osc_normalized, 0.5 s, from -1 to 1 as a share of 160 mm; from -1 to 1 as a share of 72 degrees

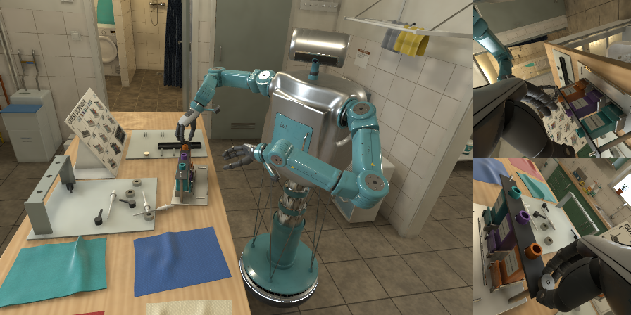R 441 -323 145, 3 -2 -100, 100 6 3, 20, tips 14 29 125, 24 65 125, 7 64 125. L 465 -5 200, 70 -54 -47, 60 80 -2, 59, tips 15 -10 125, 24 -84 126, 7 -84 126. Base. Camera 1053 695 740, -58 -64 -49, -77 63 8

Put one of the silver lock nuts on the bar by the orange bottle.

[0.001, -0.003, 0.000, 0.003, -0.001, -0.270, 0.64, 0.000, 0.000, 0.000, 0.000, 0.000, 0.000, 0.000, 0.000, 0.000, 0.000, 0.000, 0.000, 0.000, 0.000, 0.000, -0.24, 0.000, 0.000, 0.000, 0.000, 0.000, 0.000, 0.000, 0.000, 0.000, 0.000, 0.000, 0.000]
